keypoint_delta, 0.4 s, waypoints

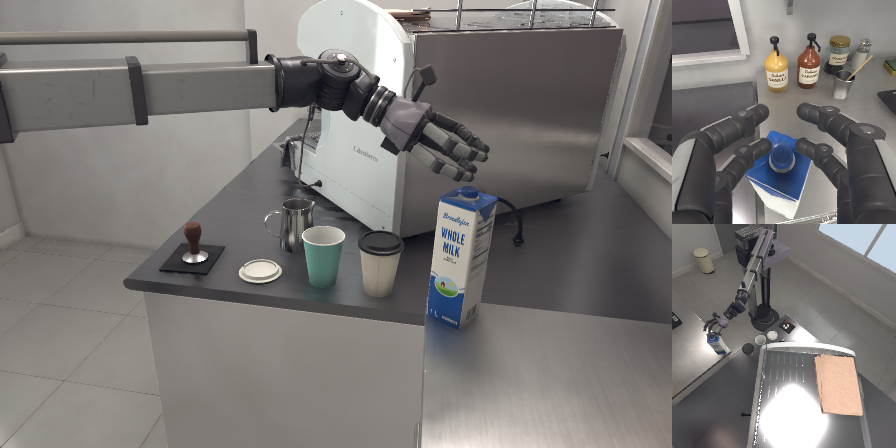R 212 237 749, 86 42 -30, -33 0 -95, 24, tips 18 -20 147, 18 19 147, -18 18 146, -18 -20 147. Camera 519, 1 42 91, 100 -2 0

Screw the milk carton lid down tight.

R427489465522480568503481463t500472500i500528500m500530500r500472500
